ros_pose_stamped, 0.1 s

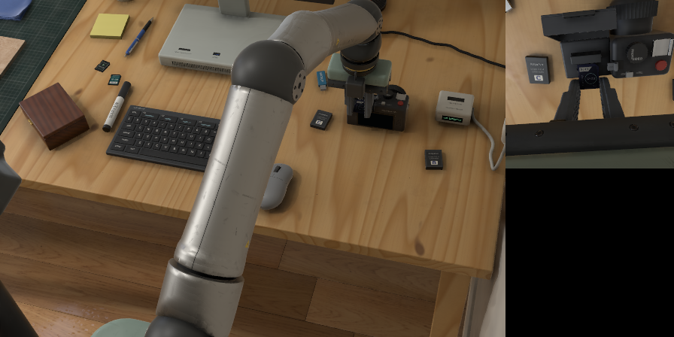R 666 -106 804, 0 0 -100, 0 -100 0, 24. Camera -358 -312 1934, 58 25 -78, 29 -95 -10
pose: {position: {x: 0.6663, y: -0.1056, z: 0.8039}, orientation: {x: 1.000, y: -0.001, z: 0.001, w: 0.002}}
gripper: {position: 0.0236}

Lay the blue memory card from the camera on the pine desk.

pose: {position: {x: 0.6620, y: -0.1050, z: 0.8122}, orientation: {x: 1.000, y: -0.001, z: 0.001, w: 0.002}}
gripper: {position: 0.0217}
